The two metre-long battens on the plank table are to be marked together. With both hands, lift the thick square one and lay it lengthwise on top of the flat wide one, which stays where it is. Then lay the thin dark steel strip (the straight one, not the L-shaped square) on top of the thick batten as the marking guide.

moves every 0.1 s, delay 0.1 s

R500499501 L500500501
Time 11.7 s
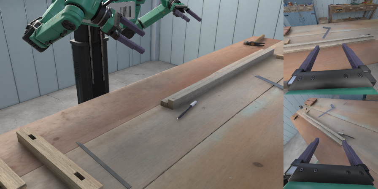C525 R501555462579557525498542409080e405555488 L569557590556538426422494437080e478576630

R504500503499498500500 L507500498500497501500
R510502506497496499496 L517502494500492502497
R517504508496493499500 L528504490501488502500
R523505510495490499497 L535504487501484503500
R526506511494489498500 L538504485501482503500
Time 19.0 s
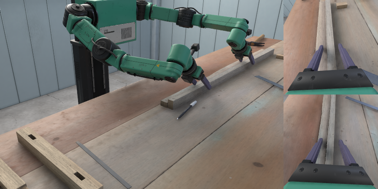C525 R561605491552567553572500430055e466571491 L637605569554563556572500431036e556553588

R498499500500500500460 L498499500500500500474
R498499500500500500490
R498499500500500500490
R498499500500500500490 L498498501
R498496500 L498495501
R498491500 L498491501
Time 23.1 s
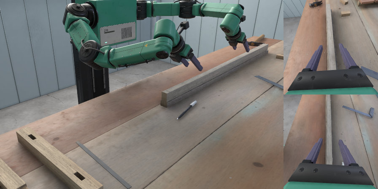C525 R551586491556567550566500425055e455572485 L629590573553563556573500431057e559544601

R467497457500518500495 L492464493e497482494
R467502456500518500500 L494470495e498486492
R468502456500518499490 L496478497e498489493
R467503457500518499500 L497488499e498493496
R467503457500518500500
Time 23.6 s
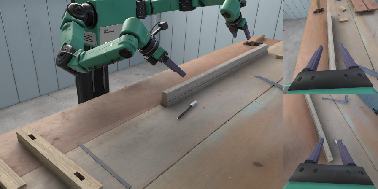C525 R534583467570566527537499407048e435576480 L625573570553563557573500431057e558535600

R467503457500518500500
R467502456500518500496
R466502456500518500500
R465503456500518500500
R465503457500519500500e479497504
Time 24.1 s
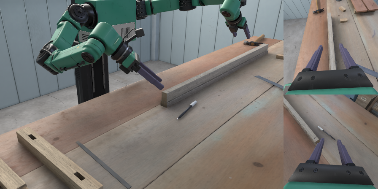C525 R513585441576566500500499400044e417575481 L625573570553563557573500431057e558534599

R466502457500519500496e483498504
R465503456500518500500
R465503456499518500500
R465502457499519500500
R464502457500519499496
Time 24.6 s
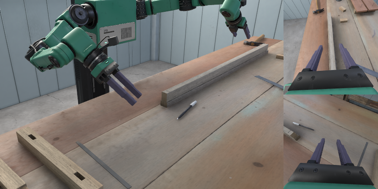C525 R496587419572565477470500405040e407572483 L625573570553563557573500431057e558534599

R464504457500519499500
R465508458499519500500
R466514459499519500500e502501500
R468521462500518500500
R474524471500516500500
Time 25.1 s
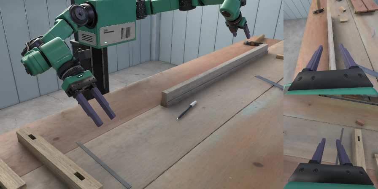C525 R475592393559564451436501423036e403570483 L625572570553563557573500431057e558534599

R481521479499513501503
R490513490499507501500 L500499501
hold
R500499501500501500494
R500499501500500500500
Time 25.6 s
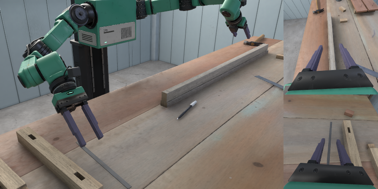C525 R468600385551564443425500434039e405572483 L625572570553563557573500431057e558534599

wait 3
R500498502
hold
L500500502
hold
L500500501
hold
R500499501
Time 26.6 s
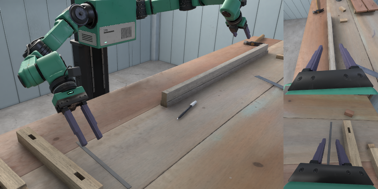C525 R468600385551564443425500434033e405572483 L625573570553563557573500431057e558534599

R500501501500500500503
R503509498
R506517494499500500496
R508520493
R507519494
R504513496
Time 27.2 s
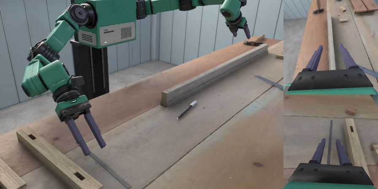C525 R470606383551564443425500434029e409574482 L625573570553563557573500431057e558534599

R502508498
R501504500
R500502501
hold
hold
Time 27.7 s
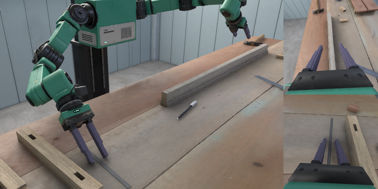C525 R472611381551564442425500434029e413575482 L625573570553563557573500431057e558534599

hold
R500501501501500500471
hold
hold
hold
R500501502500500501500
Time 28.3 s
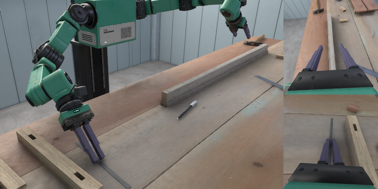C525 R472611381551564442425500434010e413575482 L625573570553563557573500431057e558534599

hold
R500499501
R500494501
R498484503 L500499501
R495472506
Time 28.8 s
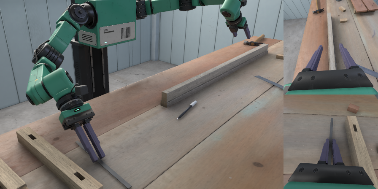C525 R472610381550564443425500434010e413574482 L625573569553563557573500431057e558534599

R493466509
R492466509
R494474507
hold
hold
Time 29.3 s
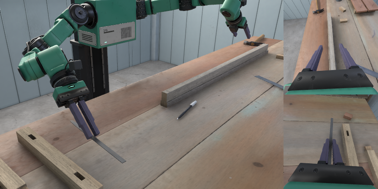C525 R469595384550564442425500434010e405569482 L625572570553563557573500431057e558534599

R500499501
hold
hold
hold
R500498502e503503500
hold
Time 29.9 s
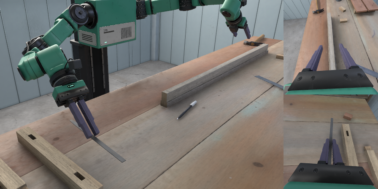C525 R469595384550564442425500434010e405569482 L625572570553563557573500431057e558534599

hold
hold
R509495513500498500500
R519492525500496500500
R527490535500490500500
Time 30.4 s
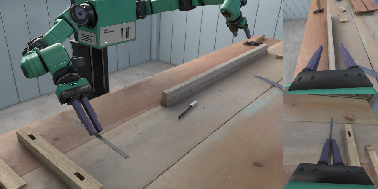C525 R470594386551564443426500433010e405570482 L625572570553563557573500431057e558534599

R533489541500484499500
R535490544500482499500
R536491546501481500500e507507500
R536493547501480500500
R536493547500480500500
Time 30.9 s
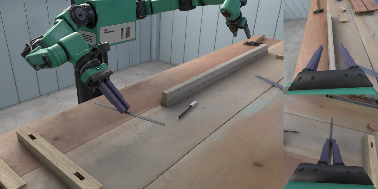C525 R488589407564564458446499416010e403571484 L625572570553563557573500431057e558534599

R536495546500481500500
R536497546501481499500
R535498546500481499500
R534498547500481500500
R534499547500481500500
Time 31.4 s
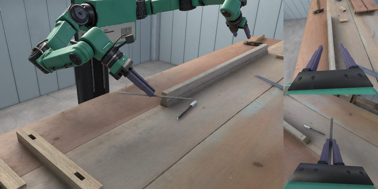C525 R510588434575564486482499402010e409574483 L625573570553563557573500431057e558534599

R534499546500481499500e528510499
R534499546501482499500
R533499546501482500500
R533499546500481500500
R532500545500481499500
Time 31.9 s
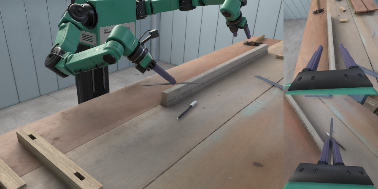C525 R529588459575565513517500401010e424578482 L626573570553563557573500431057e558534599

R532500545500482499500
R532499545500482500500
R531499545500482500500
R531500545500482500500
R531500544500483499500e542493513
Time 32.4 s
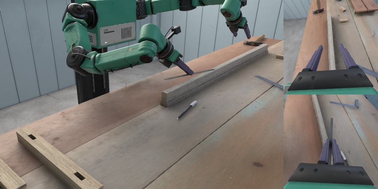C525 R546588481567565536547500412010e443577483 L626573570553563557573500431057e558534599

R530500543500483499500e542491516
R527505540500485499500e537490517
R523510533499489500500
R513514520499495500500
R505516508500499499500
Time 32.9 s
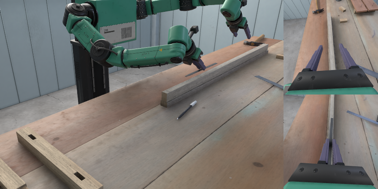C525 R563592504553565555572500431010e464572491 L626573570553563557573500431057e558534599

R500513501
R498508500
R498504500
R499501500
hold
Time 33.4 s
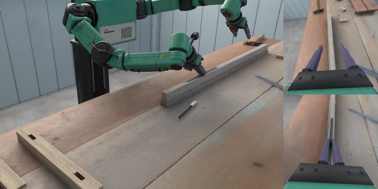C525 R564597505553564555572500431010e464574493 L626573570553563557573500431057e558534599

hold
hold
hold
R498499499
hold
hold
hold
R499500500500500500522
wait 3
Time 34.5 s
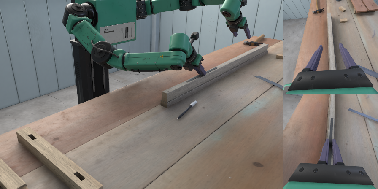C525 R564597505553564555572500431011e464574493 L626573570553563557573500431057e558534599

hold
hold
R498495500
R497489499
R494480496500500500506
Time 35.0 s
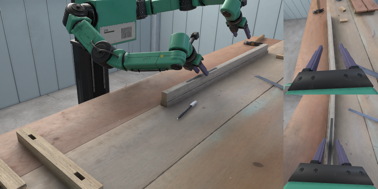C525 R564596504553564555572500431032e464574493 L626573570553563557573500431057e558534599

R491470493
R488461489500500500520
R485456486
R484458485500500500508
R486465487
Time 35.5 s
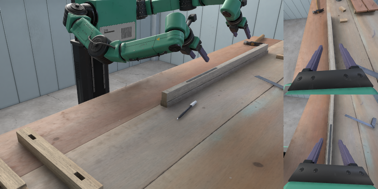C525 R558577499553564555572500430060e463568488 L626573570553563557573500431057e558534599

R490477491
R495490496
hold
R499499501
hold
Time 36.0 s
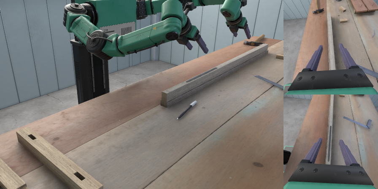C525 R555570495553564555572500430060e462563485 L626573570553563557573500431057e558534599

hold
hold
hold
hold
hold
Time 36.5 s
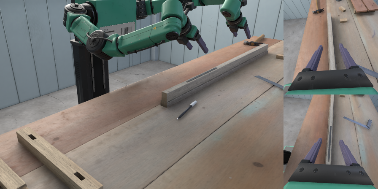C525 R555570496553564555572500430060e462563485 L626573570553563557573500431057e558534599

hold
hold
hold
hold
hold
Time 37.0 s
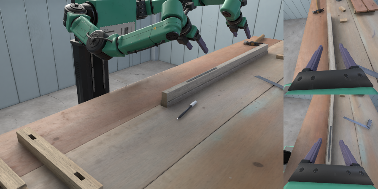C525 R555570496553564555572500430060e462563485 L626573570553563557573500431057e558534599

done
